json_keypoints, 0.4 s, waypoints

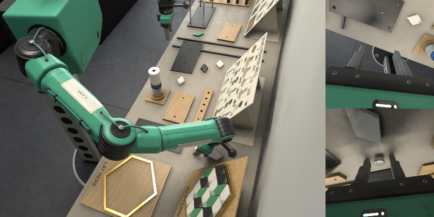R 616 -271 19, -41 14 -90, -31 -95 0, 42. L 421 259 202, 0 0 -100, 0 -100 0, 61. Base. Camera 661 -842 975, -18 62 -77, 98 17 -10
{"right": {"points": [665.4, -287.0, 127.1, 625.9, -241.4, 18.9, 606.6, -299.9, 18.9]}, "left": {"points": [420.7, 259.0, 321.6, 421.2, 218.8, 201.6, 420.8, 299.4, 201.6]}, "base": [0.0, 0.0, 0.000]}

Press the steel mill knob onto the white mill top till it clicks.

{"right": {"points": [613.4, -268.3, 161.1, 622.9, -239.2, 41.0, 603.7, -297.7, 41.1]}, "left": {"points": [419.7, 258.5, 322.1, 420.3, 218.4, 202.1, 419.9, 298.9, 202.1]}, "base": [-0.1, 0.0, 0.000]}
